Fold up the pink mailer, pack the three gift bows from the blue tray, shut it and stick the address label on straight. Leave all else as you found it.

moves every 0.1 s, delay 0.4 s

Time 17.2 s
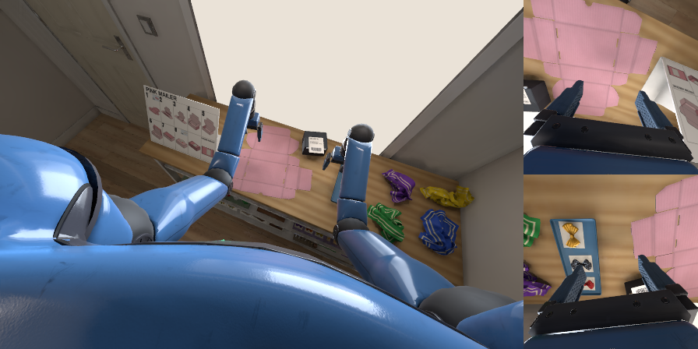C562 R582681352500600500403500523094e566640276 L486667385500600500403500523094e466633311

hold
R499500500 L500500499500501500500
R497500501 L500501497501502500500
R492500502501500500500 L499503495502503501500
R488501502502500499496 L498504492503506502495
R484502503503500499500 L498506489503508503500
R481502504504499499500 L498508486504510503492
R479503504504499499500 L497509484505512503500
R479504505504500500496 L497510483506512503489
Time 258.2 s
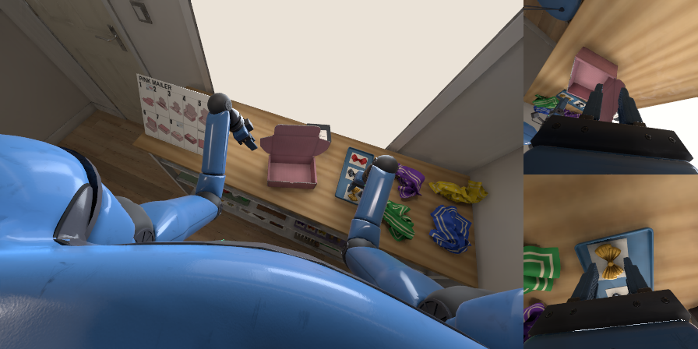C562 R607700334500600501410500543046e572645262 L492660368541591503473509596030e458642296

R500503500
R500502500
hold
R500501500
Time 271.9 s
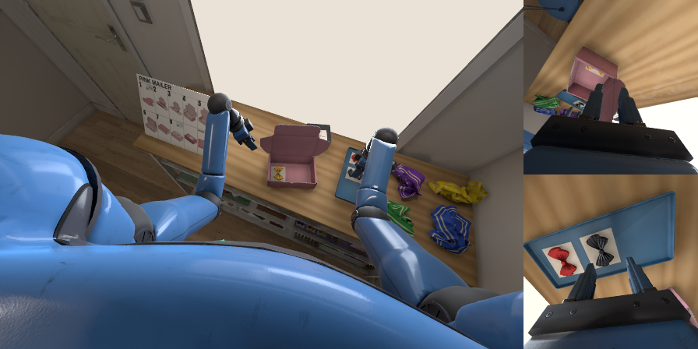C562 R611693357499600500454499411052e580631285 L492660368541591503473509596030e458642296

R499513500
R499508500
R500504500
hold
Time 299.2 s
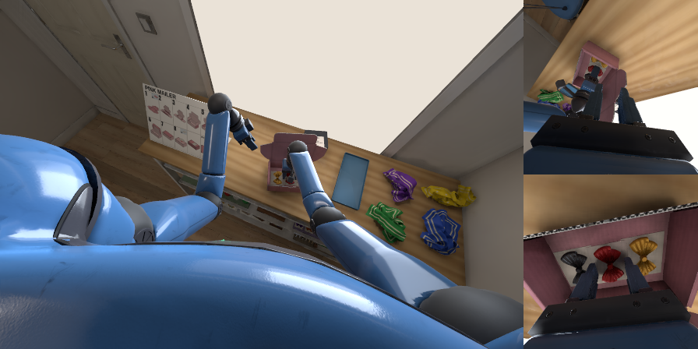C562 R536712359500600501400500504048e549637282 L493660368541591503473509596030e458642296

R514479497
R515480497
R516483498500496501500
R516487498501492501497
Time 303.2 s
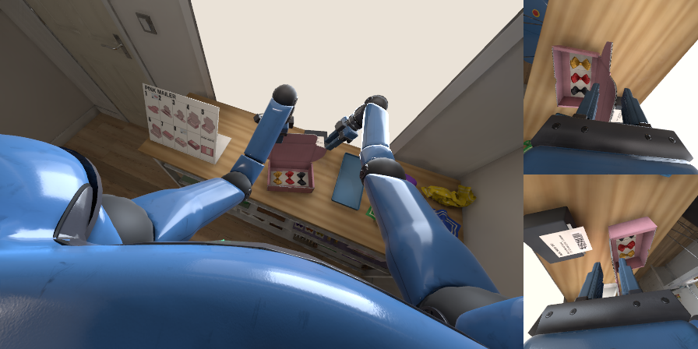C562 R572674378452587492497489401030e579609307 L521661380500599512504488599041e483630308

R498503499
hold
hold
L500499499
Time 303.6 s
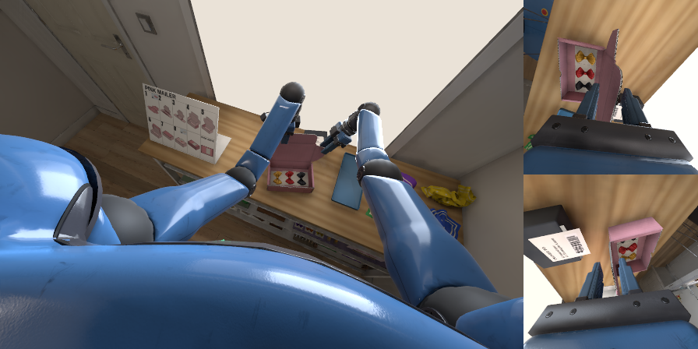C562 R570679377452587492497489401030e577610307 L525661379499600508504492600041e485627310

hold
R499500500499500500491 L500500499500500500491
R497499499499501499500 L500500498
R496498499500501499469 L500499498500500499481
hold
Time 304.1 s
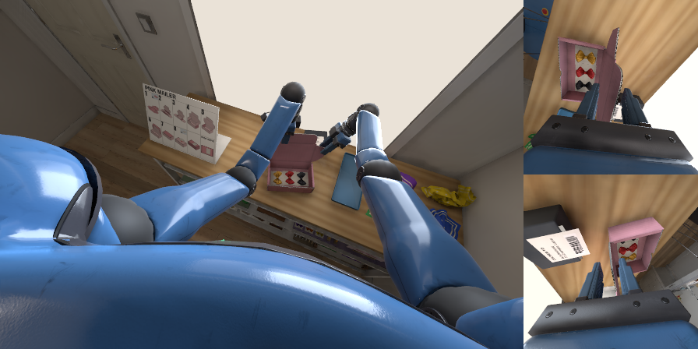C562 R570680377452587492497489401030e577610307 L525661379500600508504492600041e485627310

L499500500
hold
hold
hold
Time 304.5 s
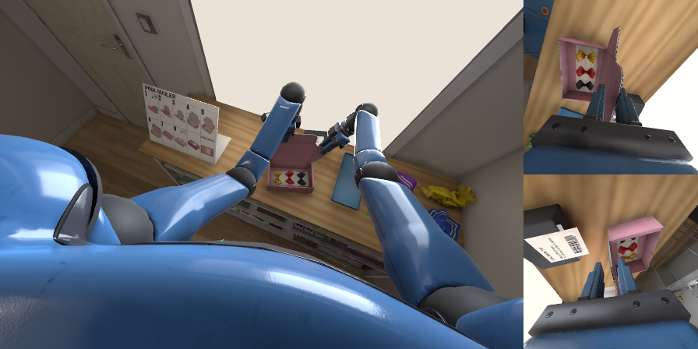C562 R568680377453588492496489401020e576612306 L525661378500600508504492600022e485628310

R500500500 L500500499500500500490
hold
hold
hold
L500499500500500500488
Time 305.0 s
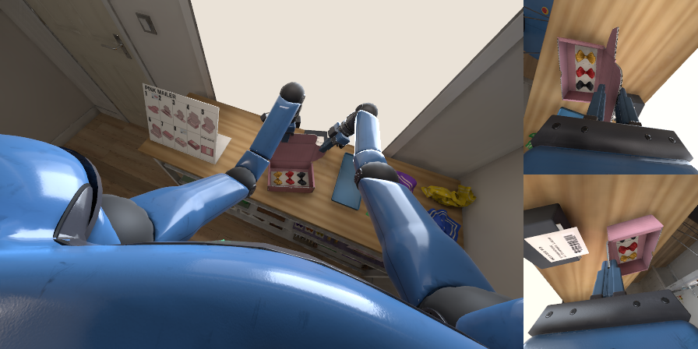C562 R568680377452588492496489401002e576612306 L525661379500600508504492600022e485628310

hold
hold
L500500500
hold
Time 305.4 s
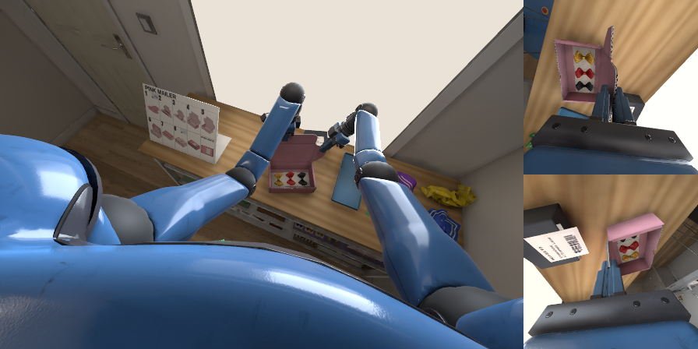C562 R568680377453588492496489401002e576612306 L525661378500600508504492600012e485628310

hold
L500500500501500500500
L500500500502500500500
L500500499504500500500
L500501498507500500500
L499501497508500500500
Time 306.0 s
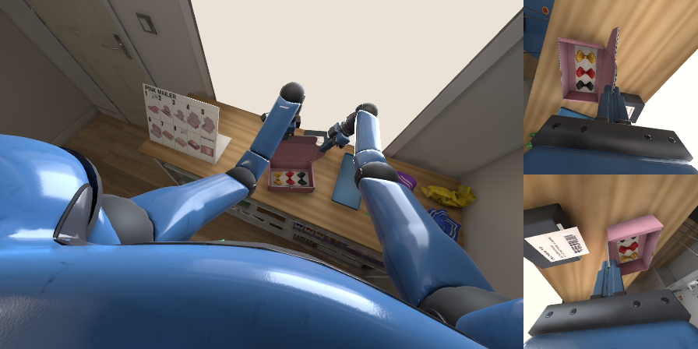C562 R568680377453588492496489401002e576612306 L525661379500600508503492600002e485628310

L499501497509500500500
L499501497510500501500
L499502497510500501500
L499502497510501500500
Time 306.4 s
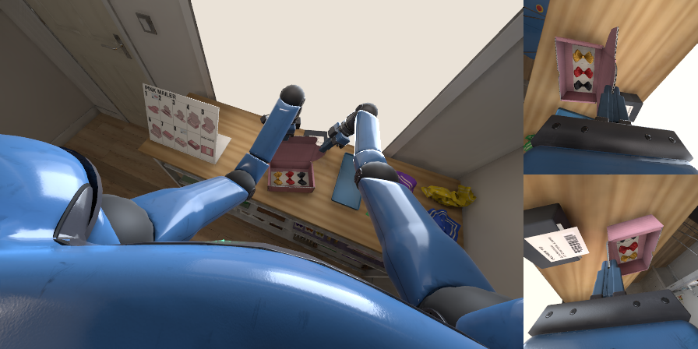C562 R568680377453588492496489401002e576612306 L525661378501599515503485599002e484631306

L499502498511501500500
L499502498511500500500
L499502497510500500500
L499502497510500500500
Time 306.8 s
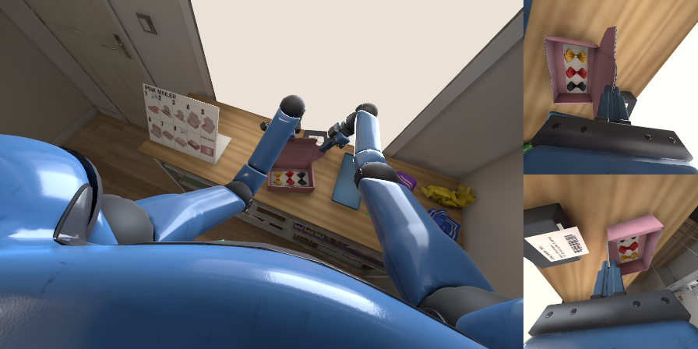C562 R568680377453588493496489401002e576612306 L525661377501596527503473596002e482635301

L500503497510500500500
L500503497510500500500
L500503497510500500500
L499503498510500500500
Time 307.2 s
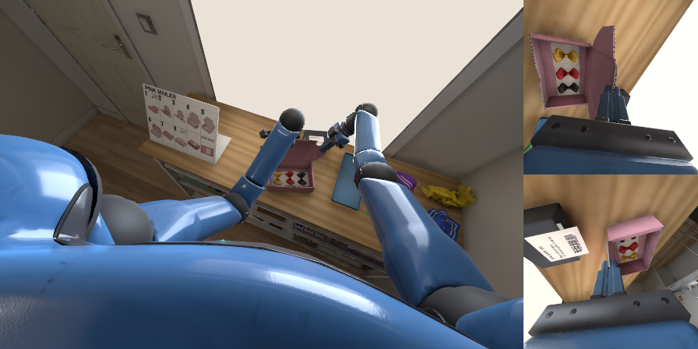C562 R568680377453588492496489401002e576612306 L525662376502591542503458591002e479640293

L499503498510500500500
L499503498509500500500
L500503498509500500500
L500503498510500500500
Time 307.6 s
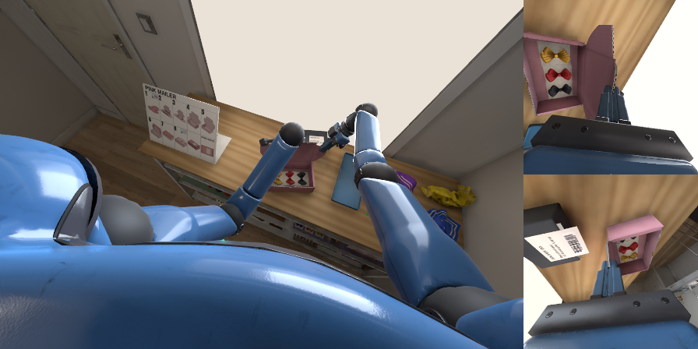C562 R568680377453588493496489401002e576612306 L525662374502583555503445583002e476644286

L499503498510500500500
L499503498510500500500
L499503498510500500500
L499504498510500500500
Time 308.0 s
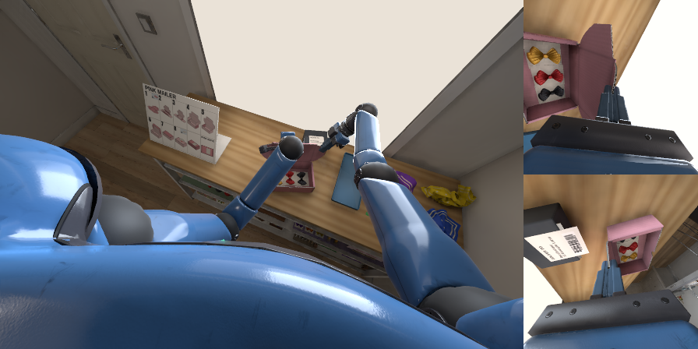C562 R568680377453588493496489401002e576612306 L525663374502574567502433574002e472646280

L499504498510500500500
L499504499509500500500
L499504499509500500500
L499504499510500500500
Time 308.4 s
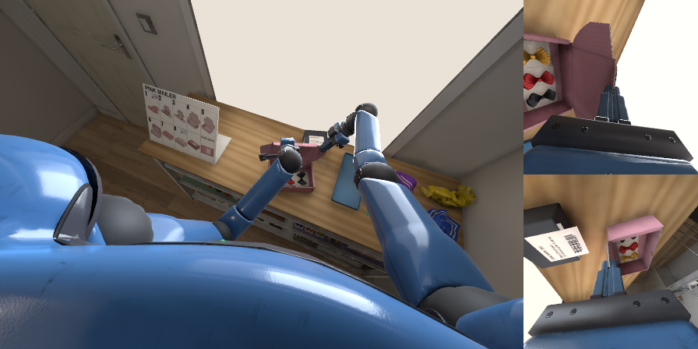C562 R568680377453588493496489401002e576612306 L525664373503561579502421561002e467649272

L499504499510500500500
L499504499509500500500
L499505499509500500500
L499505499510500500500
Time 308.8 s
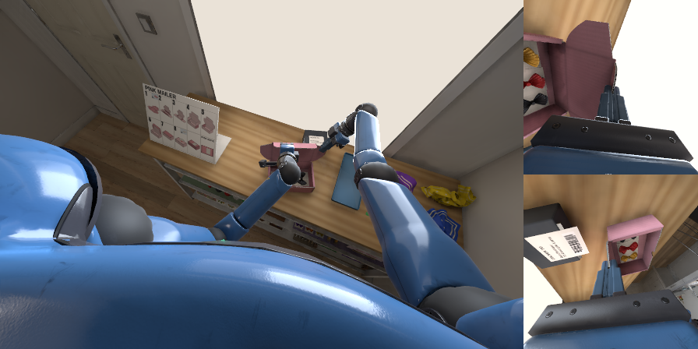C562 R568680377453588493496489401002e576612306 L525665372503551586502414551002e465650269

L499505499510500500500
L499505499509500500500
L499505499509499500500
L499505499509499500500
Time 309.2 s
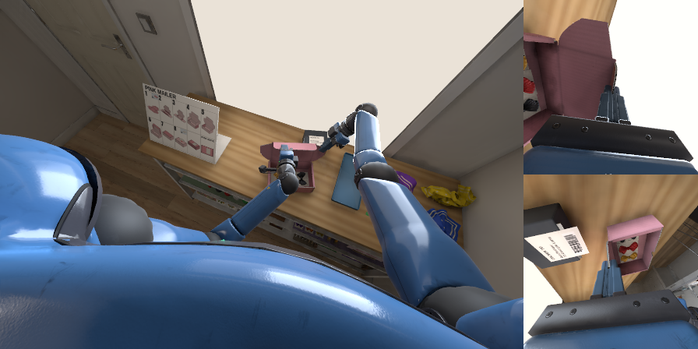C562 R568680377453588493496489401002e576612306 L525667372503537593501407537002e462650266

L499505499509500500500
L499505499509500500500
L499505499509500500500
L499505500509500500500
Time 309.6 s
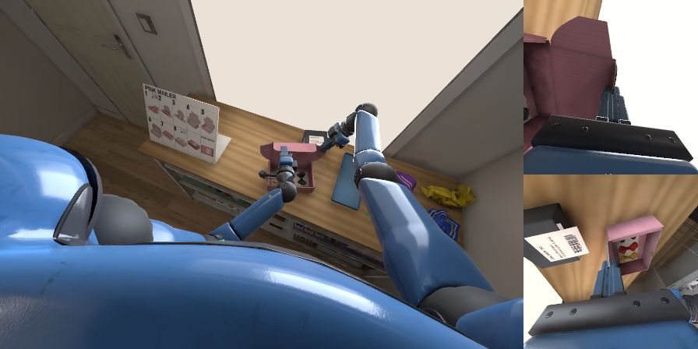C562 R568680377453588493496489401002e576612306 L525668371504521598501402521002e460651264

L499505500509500500500
L499505500508499500500
L499505500508499500500
L499505500509499500500
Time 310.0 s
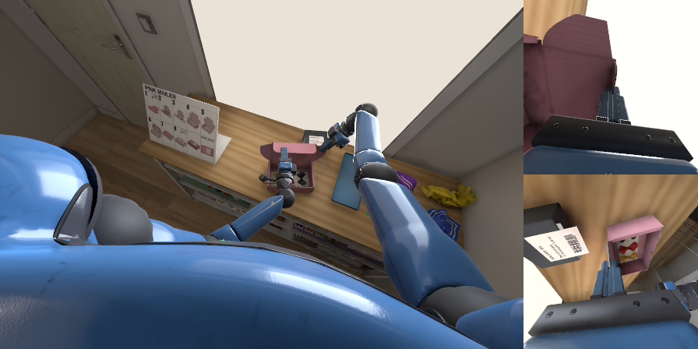C562 R568680377452588493496489401002e576612306 L525669371504506600500400506002e460651264

L499505501509499500500
L499505501508499500500
L499505501506500500500
L499504500504500500500
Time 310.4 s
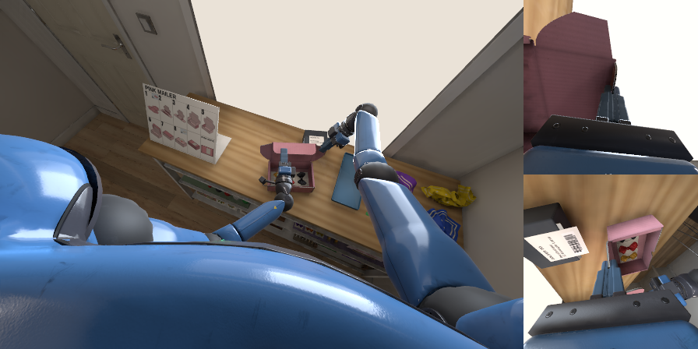C562 R568680377452588493496489401002e576612306 L525671371504490599500401490002e463650267

L499503500502500500500
L499503500
hold
hold
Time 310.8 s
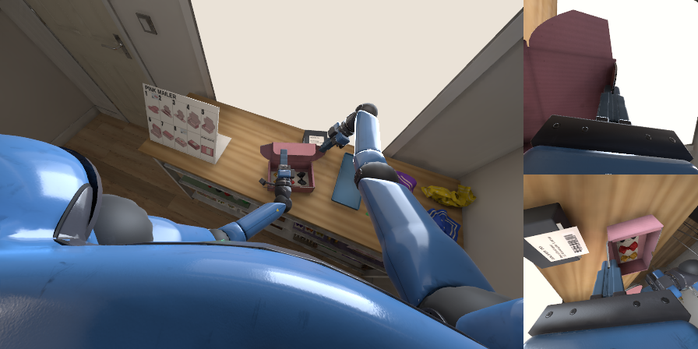C562 R568680377452588493496489401002e576612306 L525672371504477597499403477002e467649270

L499501500
L500500500497499501500
L500499501494499501500
L500498501492499500500
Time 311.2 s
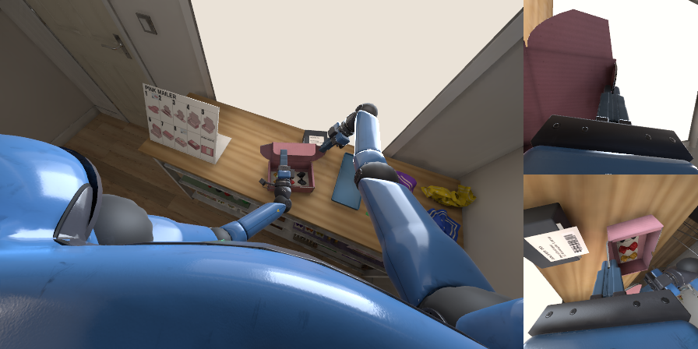C562 R568680377452588493496489401002e576612306 L525672371504476597499403476002e467649270

L499498501490499500500
L499497501488499501500
L499496501487499501500
L499496502486498500500
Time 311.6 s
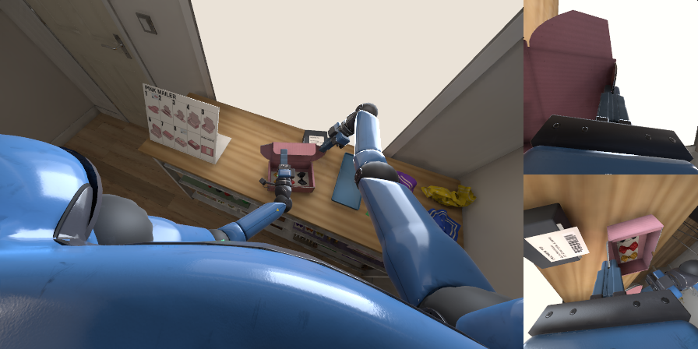C562 R568680377452588493495489401002e577612306 L525671371504484599500401484002e465650268

L500496502486498500500
L499497502487498501500
L499497502487498501500
L499496502487498501514
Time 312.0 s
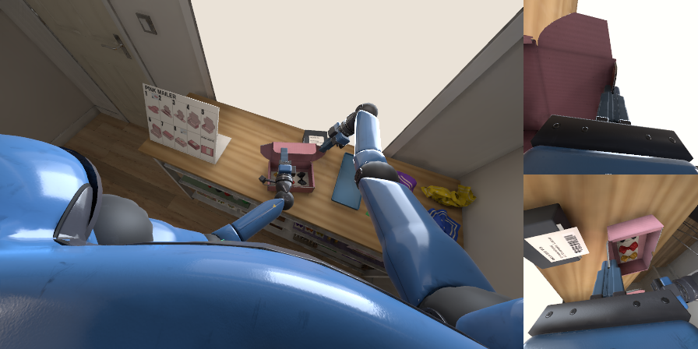C562 R568680377452588493495489401002e576612306 L525670371504501600500400501002e461650265

L499496503487498501505
L499496504486498501508
L499496504486498501500
L500495503487499500510
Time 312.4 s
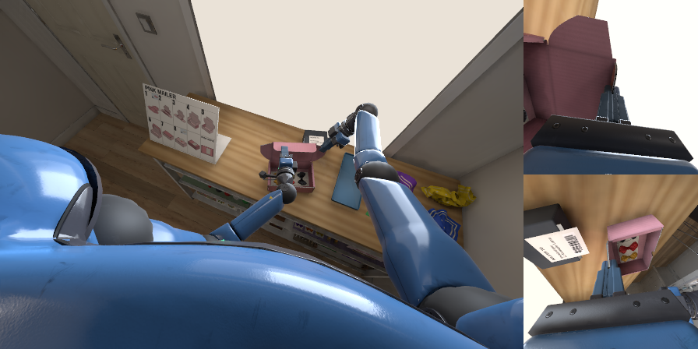C562 R568680377452588492495489401002e577612306 L525668371504525597501403525002e460651265

L498495500487499500500
L495494499486499501525
L490493499488500501500
L486493499490500500500
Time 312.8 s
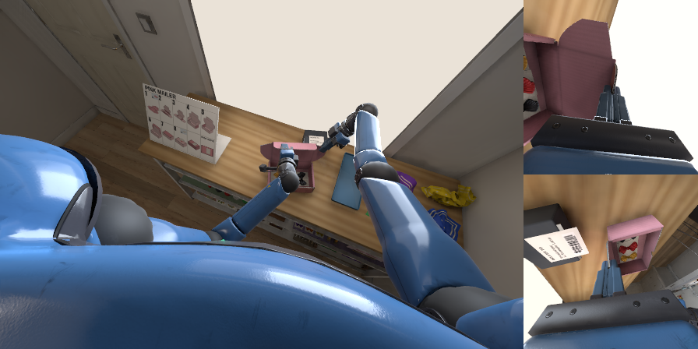C562 R568680377452588492496489401002e576612306 L525666372503545589501411545006e463650268

L481494498492500500500
L478494498494500500500
L478496499494500501500
L480498501494500500504
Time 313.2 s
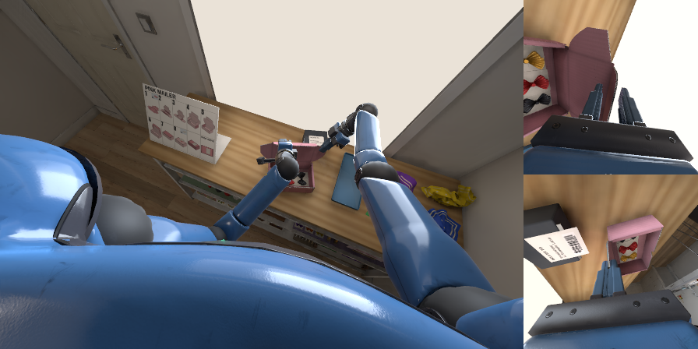C562 R568680377452588492496489401002e576612306 L522664372502559581502419559031e465649270

L483500502491500498500
L486502502488501497500
L488502503487502496500
L488502503487502495497
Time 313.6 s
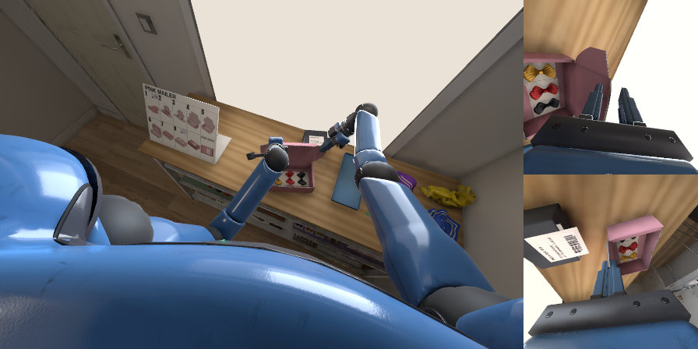C562 R568680377452588492496489401002e577612306 L512661371503568574502426568031e463650271

L489502503487501495500
L490502503487501496500
L491502503487502496500
L492502503487502496500
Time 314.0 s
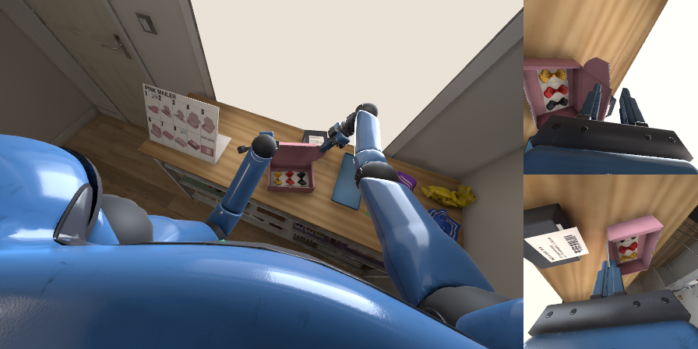C562 R568680377452588492496489401002e576612306 L507662372508579561500439579035e463649274

L493502504487502496500
L494502503487502495500
L495502503487501495500
L496503504487502495500
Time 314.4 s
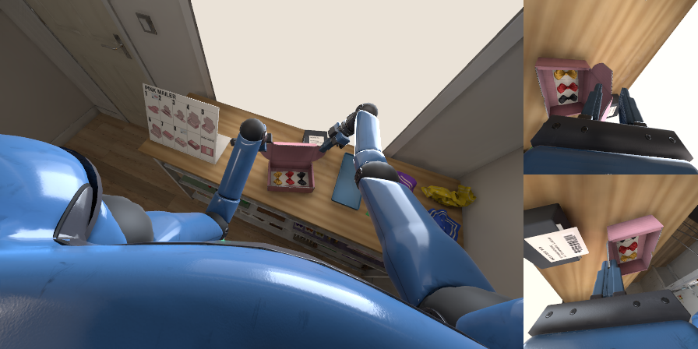C562 R568680377452588492496489401002e576612306 L502663374515588544498455589032e464647282

L497504505488502493500
L498504507489502492500
L499505508488502493500
L499507508488502493500
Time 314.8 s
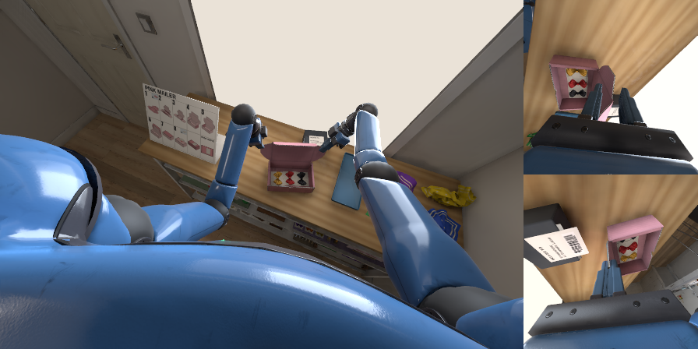C562 R568680377452588492496489401002e576612306 L500665375524594523499476597032e464643293

L500508508489502492500
L501509506489501492500
L501509504489501493500
L501510501491502494503
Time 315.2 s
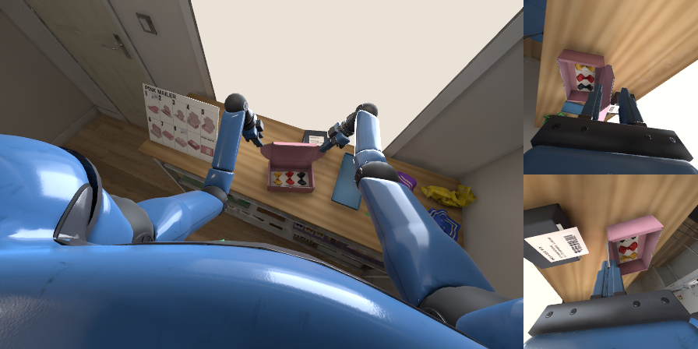C562 R568680377452588492496489401002e576612306 L499667379536593505500494600032e462639302

L503512498495501497500
L506514497
L508515497500500500500
L508513498500500500495
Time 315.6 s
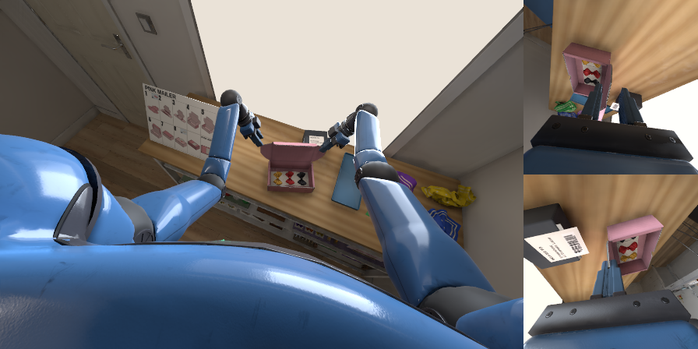C562 R568680377452588492496489401002e576612306 L499671381545589491502509600032e461636308

L506509499
L503505499
L501502499501500500505
hold
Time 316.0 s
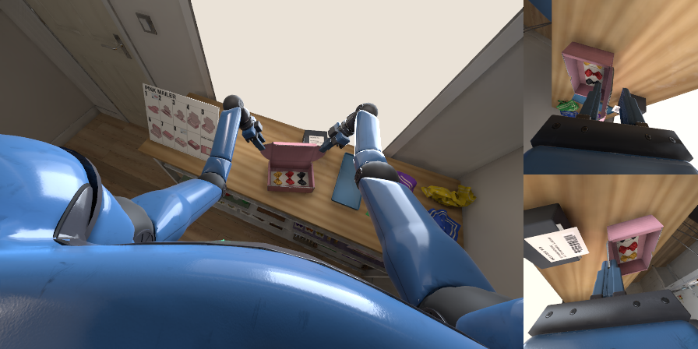C562 R568680377452588492496489401002e576612306 L502677380546588488503512599035e461635309

hold
hold
hold
hold
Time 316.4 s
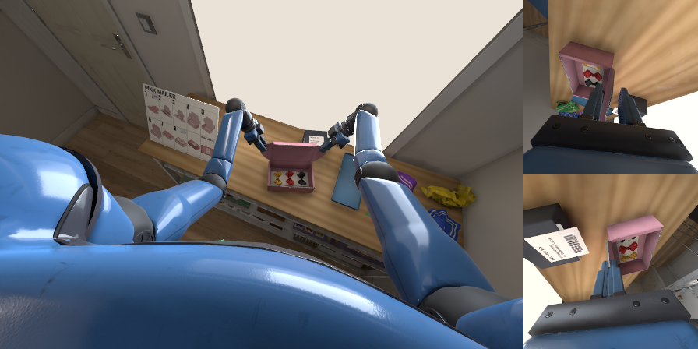C562 R568680377452588492496489401002e576612306 L503679379546588489503511599030e462635308

L500500500500500500470
hold
hold
hold
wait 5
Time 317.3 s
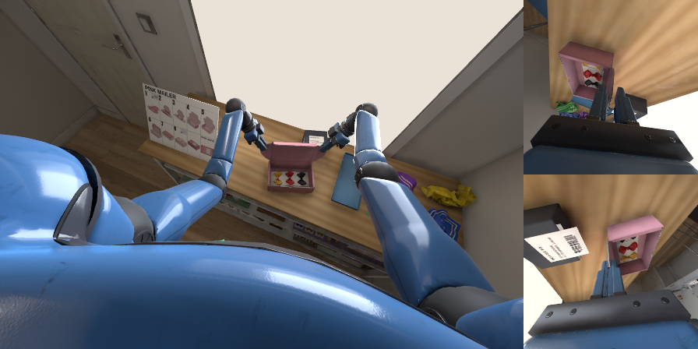C562 R568680377452588492496489401002e576612306 L504679379546588489503511599010e462635308

hold
L500499500500499500500
R500500499500502499500 L500499500500498500500
R500500499500504499500 L500499499500496500500
R500500498500507499500 L500499497500493500500
R500500497500509498500 L500499496500491501500
R500499496500511498500 L500499496500489501500
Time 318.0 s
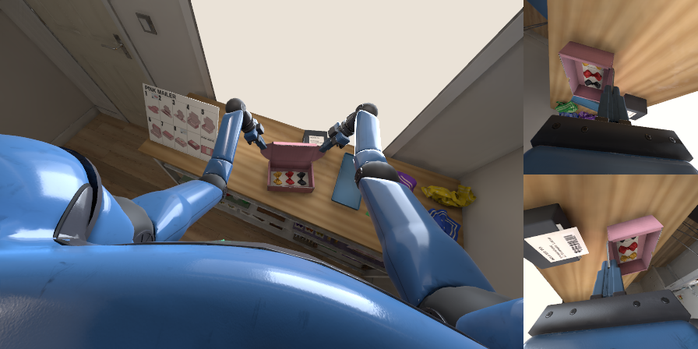C562 R568680377452587492496489401002e576611306 L503679379546588489502511599002e462636308

R499499495500513498500 L501499496500487501500
R499500496500514498500 L501499496500486501500
R498500496500513498500 L501499496500487501500
R498500497500513498500 L501499496500487501500
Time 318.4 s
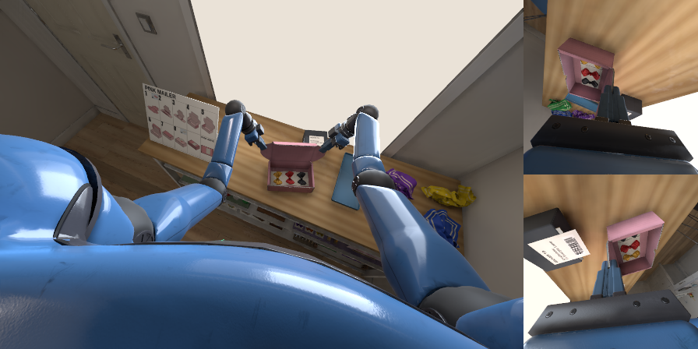C562 R568679376453588498484489402002e575620300 L504679378546589494491511599002e461638304

R498500497500513498500 L501499496500486501500
R498499496500514498500 L502499496500486501500
R498500496500514498500 L502499496500486501500
R498500496500513499500 L502499496500487501500
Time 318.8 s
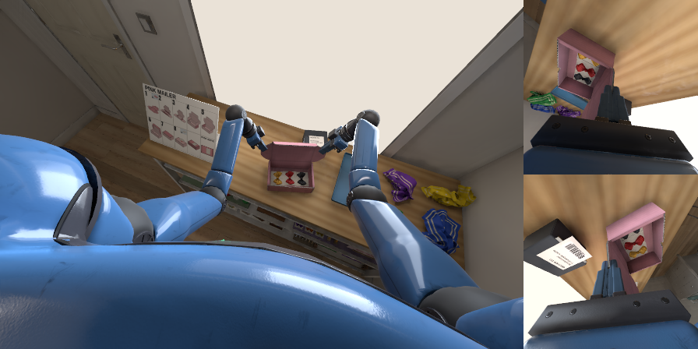C562 R568679375455589506466489406002e574626294 L504679377545589503473510596002e461641299

R498500497500513499500 L502499496500487501500
R497499497500513498500 L502499496500487501500
R497499497500513498500 L502499496500486501500
R497500497500514499500 L502499497500486501500
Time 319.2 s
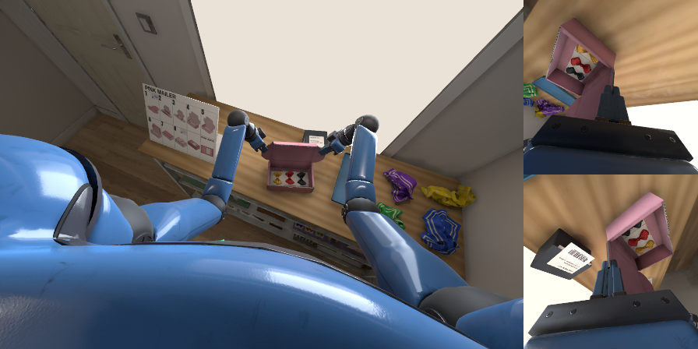C562 R567679373460590516445491417002e571633286 L505679375540591513451509587002e461644292

R497500497500514499500 L503500497500487501500
R497500497500513498500 L503500496499487501500
R497500498500513498500 L503499497499487501500
R497500498500513499500 L503499497500487501500
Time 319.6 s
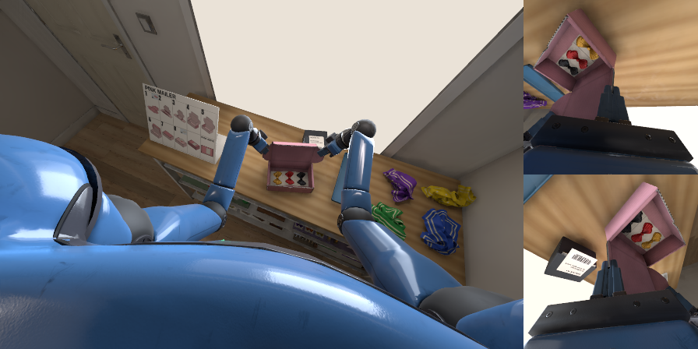C562 R566679372466591524430492429002e568637280 L506678374535591521434508575002e462646288

R497500498500513499500 L503499497500487501500
R496500498500513498500 L503500497500487501500
R496500498500514498500 L503500498500486501500
R497500498500513499500 L503499498500486501500
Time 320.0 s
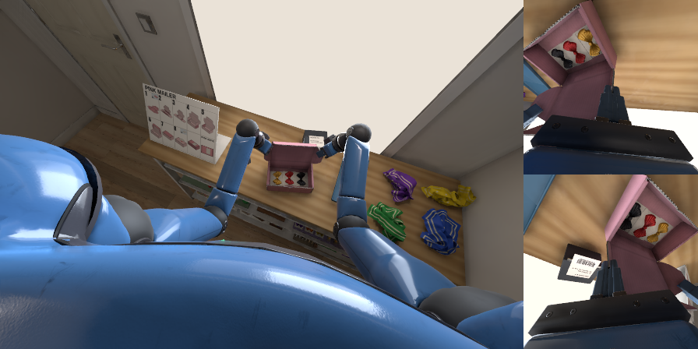C562 R565679371474592530416494446002e565640276 L507678373528592527421506560002e463646285

R497500499500513499500 L503499498500487501500
R496500499500514498500 L503499499500487501500
R496500499500514498500 L504500499500486501500
R497500499500513499500 L504499498499486501500
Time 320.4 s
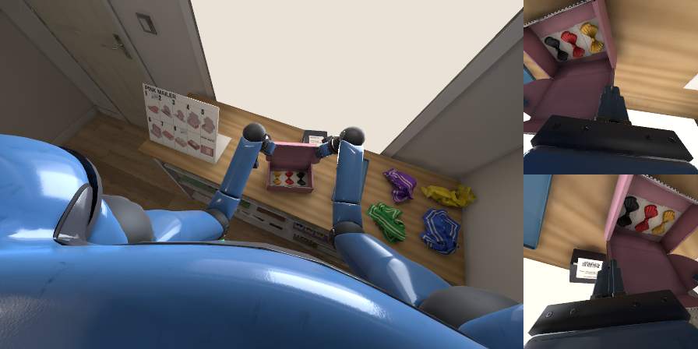C562 R563679370482592535407496464002e563642272 L509678372520592533410504543002e464647283

R497500499500513499500 L504499498499487501500
R497500500500513498500 L504500499500487501500
R497500500500513498500 L503500499500487501500
R497500500500511499500 L503499499500489501500
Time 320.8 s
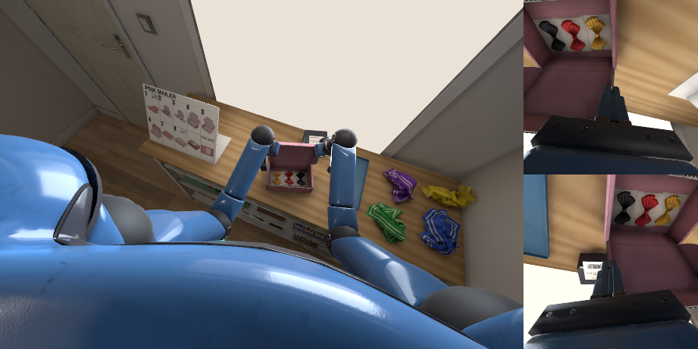C562 R562679370491592537402498481002e561643271 L510678371511593536403502526002e466647283

R498500500500509499500 L502500500500491501500
R498500500500506499500 L502500500500494501500
R499500500500503500500 L501499499499497500500
R500500500500502500500
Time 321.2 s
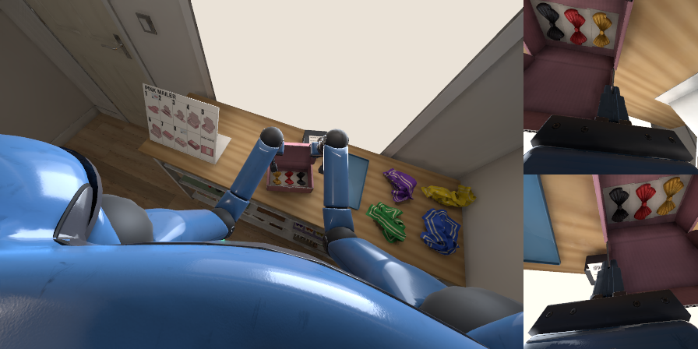C562 R560679369501593538400500503002e558643270 L512678371501593537400500504002e470646284

L500500500500499500500
hold
hold
hold
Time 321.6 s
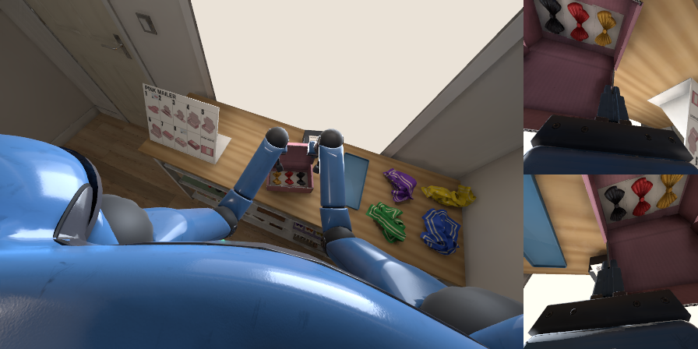C562 R560679370504593537401500511002e557643270 L513678371498593537400499496002e471645285

hold
R500500499501500500500 L500500499
R500501498502500500500 L500500498501500500500
R500501497503500500500 L500500497502500500500
R500501496504500500500 L500500496503500500500
R499501495504501500500 L500501495503500499500
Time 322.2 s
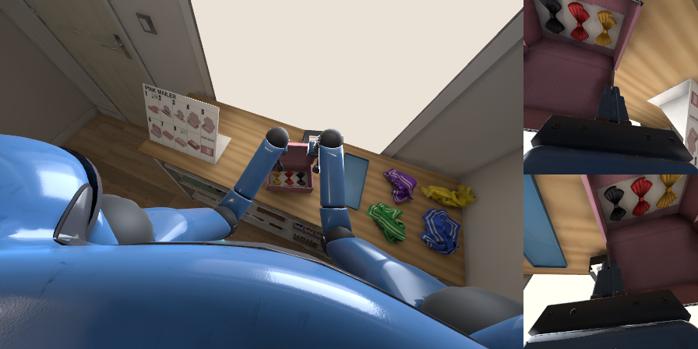C562 R560679370505593537401501511002e557643270 L513678371497593537400499496002e471645285

R499501495504501499500 L499501495503499499500
R499501495504500499500 L499501495504499500500
R500501495505500500500 L500500495504500500500
R500502496505500500500 L500500495504500500500
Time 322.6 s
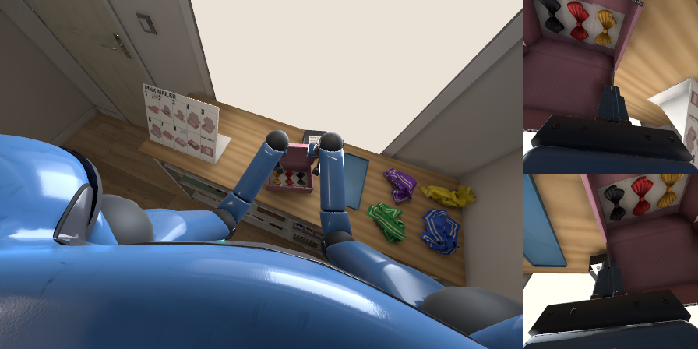C562 R560679368505591541401500511002e557645267 L513678370497591541400499496002e470646283

R500502496504500500500 L500501496504500499500
R500502495504500500500 L500501496503500499500
R500502495504500500500 L499501496504500500500
R499502496505501500500 L499501495504499500500
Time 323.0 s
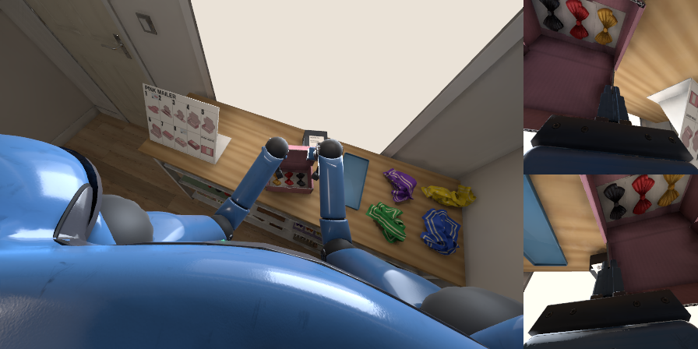C562 R559679366505588547401500511002e557647260 L513679368498588547400499496002e467648277

R500502495504501499500 L500501495504499499500
R500502495504500499500 L500501496504500499500
R500503496505500500500 L500501496504500500500
R500503496505500500500 L500501496504500500500
